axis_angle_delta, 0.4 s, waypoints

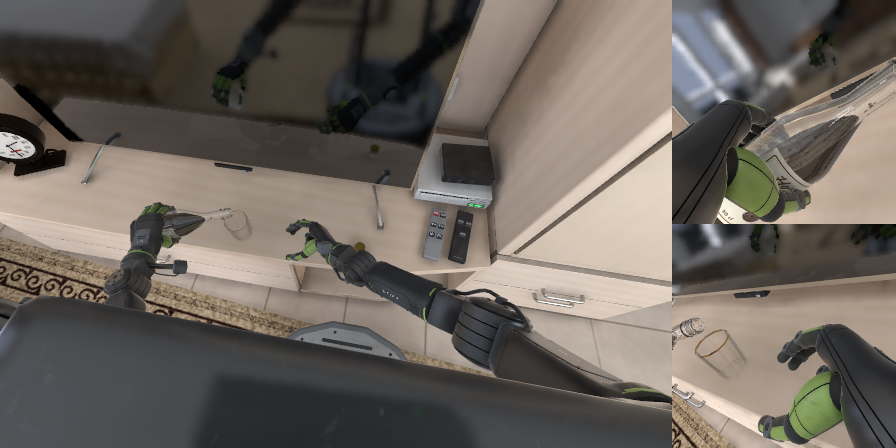R 399 187 74, -15 83 -55, 98 17 0, 61, tips 15 9 125, 24 85 126, 6 85 125, -10 40 66, -21 39 60. L 390 507 91, 57 11 -82, -77 -29 -57, 56, tips 17 -11 124, 20 -83 125, 3 -82 126, -13 -83 122, -28 -89 109. Camera 84 14 810, 47 8 -88, 17 -98 0

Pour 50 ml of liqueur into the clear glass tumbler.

right position: 0.0 0.0 0.0; gripper: 6.1; thumb: 0.0 -0.1 0.0; index: 0.0 0.0 0.0; middle: 0.0 0.0 0.0; ring: 0.0 0.0 0.0; little: 0.1 0.0 0.0
left position: -0.3 0.0 0.4; rotation: 0.82 0.57 0.05 1.3; gripper: 4.2; thumb: 0.4 -5.7 -2.3; index: 0.0 3.4 -0.8; middle: 0.1 1.9 -0.4; ring: 0.1 0.7 -0.1; little: 0.0 0.1 0.0
